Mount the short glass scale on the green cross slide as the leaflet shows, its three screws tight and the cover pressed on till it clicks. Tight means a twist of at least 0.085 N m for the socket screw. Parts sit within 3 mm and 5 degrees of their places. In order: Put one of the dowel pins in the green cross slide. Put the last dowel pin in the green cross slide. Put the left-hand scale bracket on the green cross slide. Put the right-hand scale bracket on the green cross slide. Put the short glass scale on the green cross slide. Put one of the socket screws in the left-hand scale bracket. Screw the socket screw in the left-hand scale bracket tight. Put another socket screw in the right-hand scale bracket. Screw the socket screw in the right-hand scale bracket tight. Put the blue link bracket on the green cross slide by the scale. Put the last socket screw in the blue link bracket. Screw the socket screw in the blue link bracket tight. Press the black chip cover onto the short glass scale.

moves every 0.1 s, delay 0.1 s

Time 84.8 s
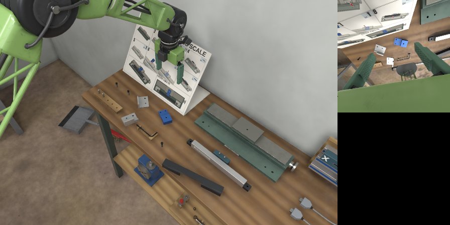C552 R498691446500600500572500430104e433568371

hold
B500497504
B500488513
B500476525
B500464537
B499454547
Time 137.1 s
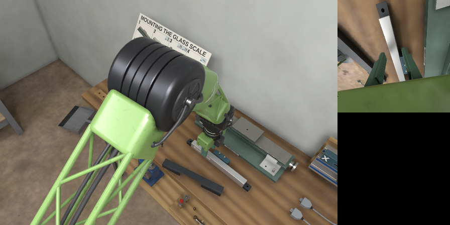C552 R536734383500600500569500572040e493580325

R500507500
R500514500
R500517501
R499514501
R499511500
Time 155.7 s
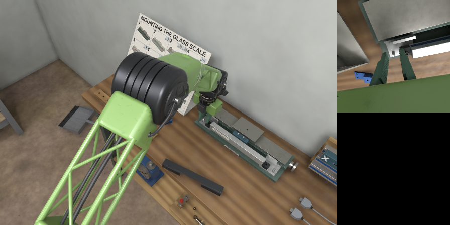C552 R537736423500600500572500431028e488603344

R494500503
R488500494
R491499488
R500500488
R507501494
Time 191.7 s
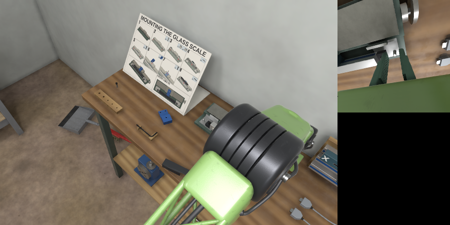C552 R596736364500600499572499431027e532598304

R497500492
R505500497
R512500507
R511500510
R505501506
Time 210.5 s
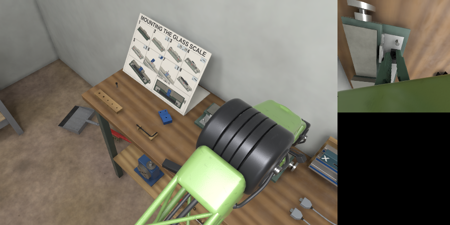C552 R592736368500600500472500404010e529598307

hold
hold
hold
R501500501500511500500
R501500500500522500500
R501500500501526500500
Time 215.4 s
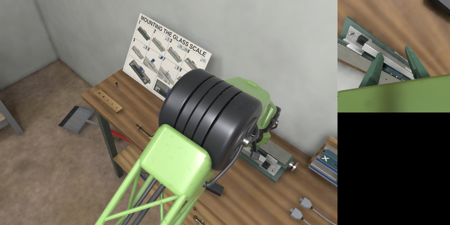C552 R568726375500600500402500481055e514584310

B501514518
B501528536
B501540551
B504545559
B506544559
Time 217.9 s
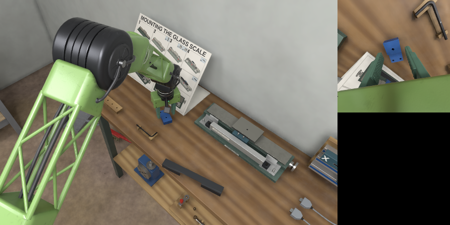C552 R494736428500600500406500466055e460590355

hold
hold
hold
R501500499
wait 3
R500505500
R501511500
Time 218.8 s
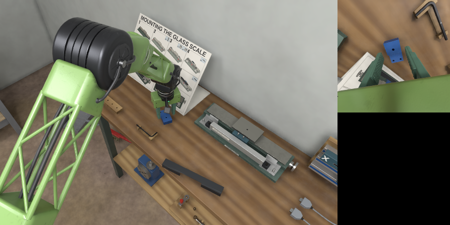C552 R494735428500600500406500466055e460590355

R501514500500499500500
R501512499
R500510499
R500508500
R500504500
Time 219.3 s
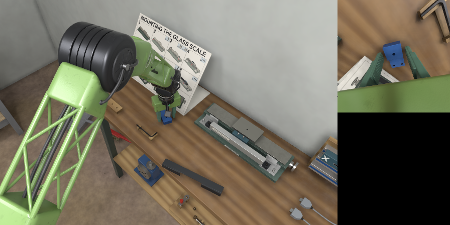C552 R495742428500600500406500465055e461594357

hold
R500500500500500500460
R500500500500500500460
R500500500500500500460
R500500500500500500460
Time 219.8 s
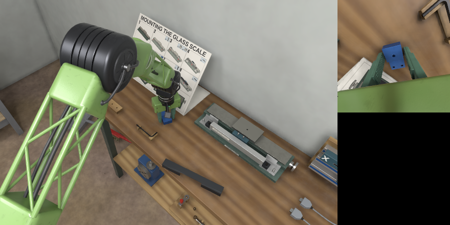C552 R495743428500600500406500465043e461594357

R500500500500500500490
R500500500500500500490
R500499500500500500490
R500494500
R500486500
R500479500
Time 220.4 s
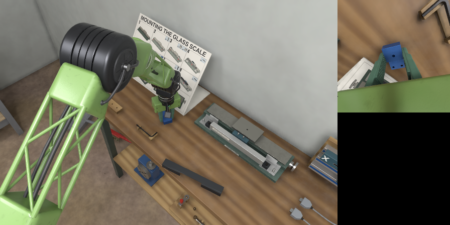C552 R495742428500600500406500465039e461594357

R500475499
R499477499
R499482500
R500491501
hold
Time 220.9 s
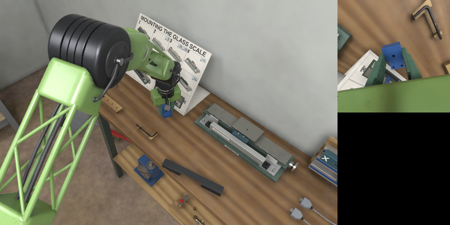C552 R494730428500600500406500465039e459586353

R500499500
hold
R501499499
R507498498500499500500
R515497496500495500500
R525497492500484500500
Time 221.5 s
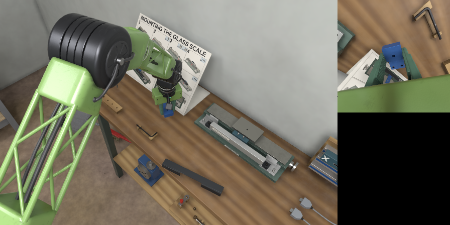C552 R497729427500600500407500464039e460586353

R534496489500472500500
R542495488500466500500
R546494487500465500500
R548494486500466500500
R548495485500466500500
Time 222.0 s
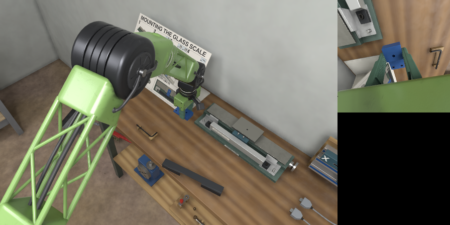C552 R518726421500600500440500420039e471587347

R549495486500465499500
R550494485500465499500
R550493486500466500500
R550493487500466500500
R549494487500466500500
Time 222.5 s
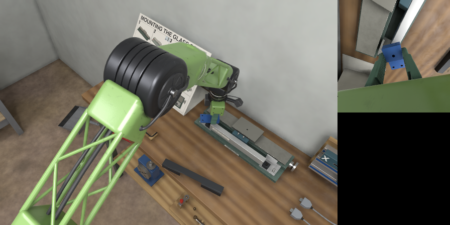C552 R546723414500600500502500400039e487592340

R549494486500465499500
R547494487500465499500
R543494489500467500500
R536496490500472500500
R528500492500479500500
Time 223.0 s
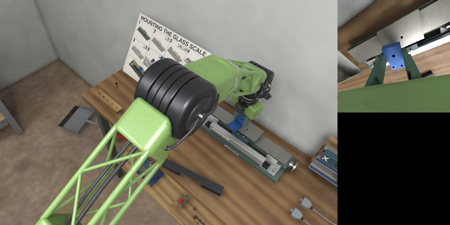C552 R571720407500600500561500421039e501599334

R516502495500489499500
R507507498500496499500
R501507499
R500505499
R500502500
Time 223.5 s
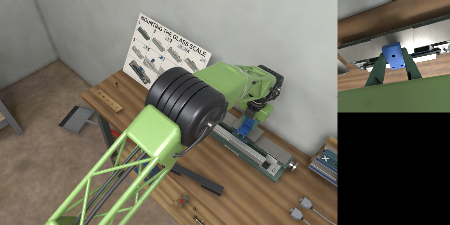C552 R577722405501600500573499431039e506604332

hold
hold
hold
R499503500
R499506500
R500507500500499500500
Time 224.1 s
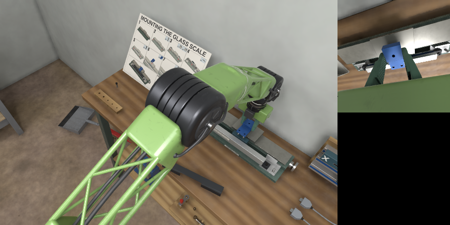C552 R577724405500600500572499431039e506604333

R500506500
R500506499
R500505500
R500504500
hold
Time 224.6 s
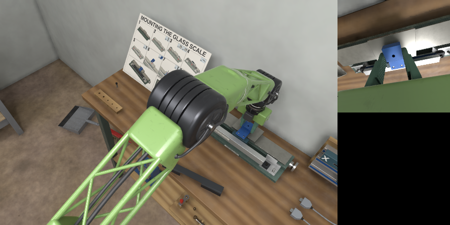C552 R577727405500600500573499432039e507606333

hold
R500501500
R500503500
R500504500
R500503500
hold
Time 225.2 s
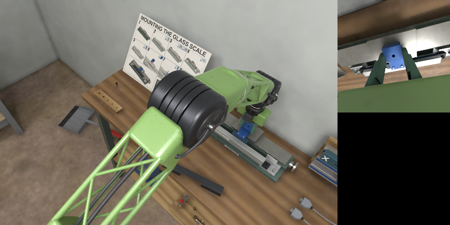C552 R577728405500600500573500432039e507607333

hold
R500503500500500500516
hold
hold
hold
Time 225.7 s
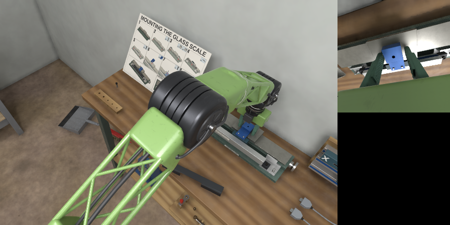C552 R577729405500600500573500432055e507607334

R500494500
R500484500
R496480501
R490487505
R480495512500498500470
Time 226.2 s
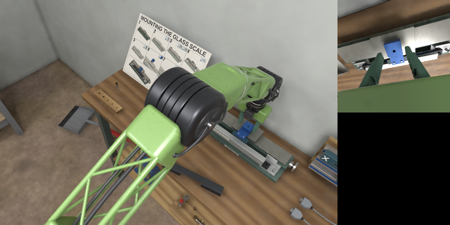C552 R576723405500600500573500432055e506604333

R466498519500495500500
R456500523500493500500
R451503525500492500500
R451504526500493500500
R451503526500493500500
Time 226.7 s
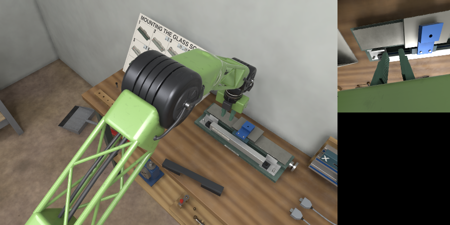C552 R555723417501600500580500440025e494599339

R452502526500493500500
R452503526500493501500
R452503527500493501500
R451503526500493500500
R450503526500493500500
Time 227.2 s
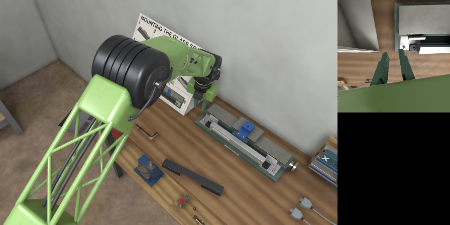C552 R528725431500600500587500451025e479596349

R450503526500493500500
R450504526500494500500
R449504526500494500500
R450504526500493500500
R451504526500493501500
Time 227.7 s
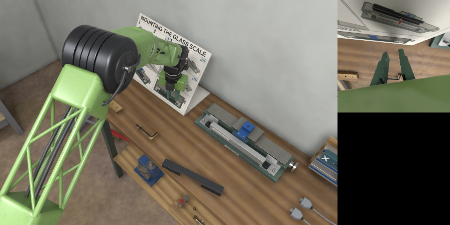C552 R500727445501600500593499463025e462596358

R452503525500493501500
R452503524500493500500
R451503525500493500500
R450501526501493500500
R450501527501493500500
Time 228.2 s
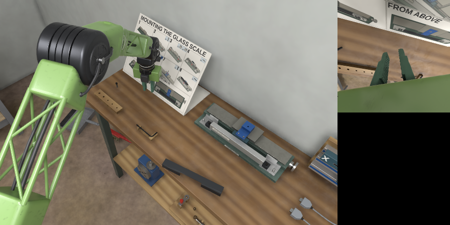C552 R473728459501600500597499476025e445600367

R450502526500493500500
R452504526500493500500
R453504525500493500500
R455502523500493501500
R459504521500494501500
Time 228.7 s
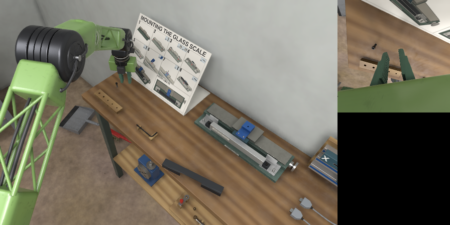C552 R446729473501600500599499489025e428606375

R471507516500496500500
R485510509
R496509503
R499506501
hold
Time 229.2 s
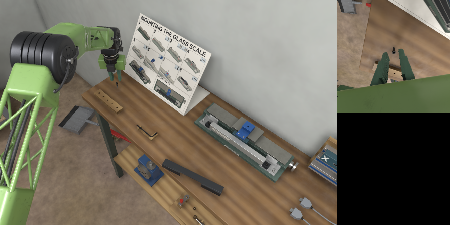C552 R435733478501600500600499494025e420613379

hold
hold
R500505500
R500510500
R500512500
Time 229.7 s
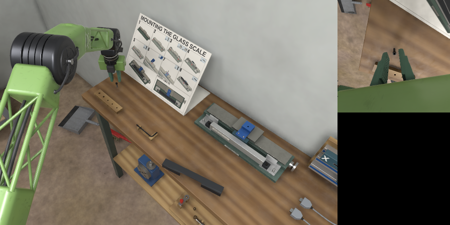C552 R435735479501600500600499494025e420614379

R499510499
R499508499
R500506500
hold
R500501500
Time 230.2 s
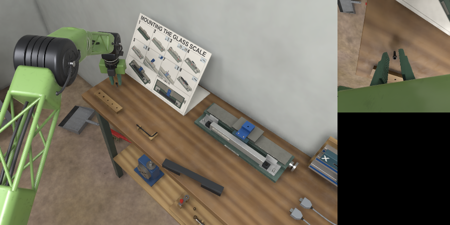C552 R435740479501600500600499494025e420616380

R500500500500500500475
hold
hold
hold
hold
hold
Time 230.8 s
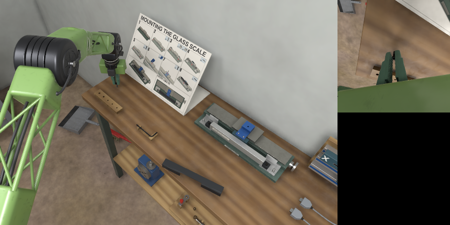C552 R435740479501600500600499494009e420617380

hold
R500494500
R500487500
R500479500
R500476500
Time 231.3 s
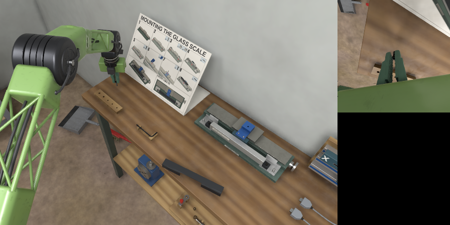C552 R435736479501600500600499494008e420615380

R500477499
R500483500
R500491500
hold
hold
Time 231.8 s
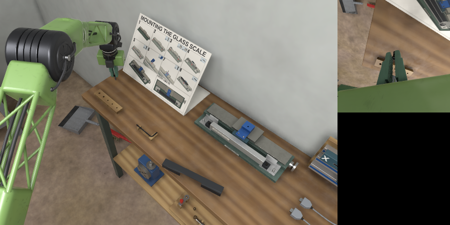C552 R435727478501600500600499494008e420609377

hold
R508499496
R518497491
R530496486500502500500
R538496482500503500500
R544496477500503500500
